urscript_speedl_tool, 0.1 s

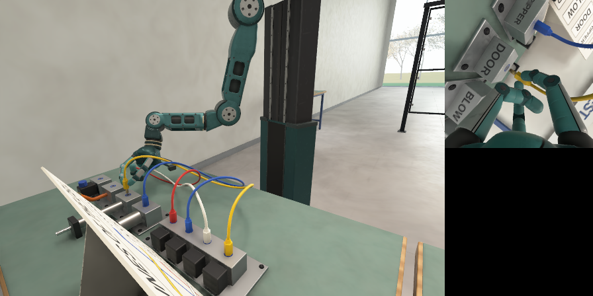R -301 302 635, -27 38 -89, -14 -93 -35, 20, tips 0 29 104, 11 6 152, -11 7 152. Base. Camera 387, -1 30 95, 100 4 0

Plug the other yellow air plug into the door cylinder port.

speedl(in_tool([0.001, -0.011, 0.007, 0.00, 0.00, 0.00]), a=5)
rq_move(245)
set_thumb([0.000, 0.000, 0.000])
set_index([0.000, 0.000, 0.000])
set_middle([0.000, 0.000, 0.000])
set_base([0.000, 0.000, 0.00])
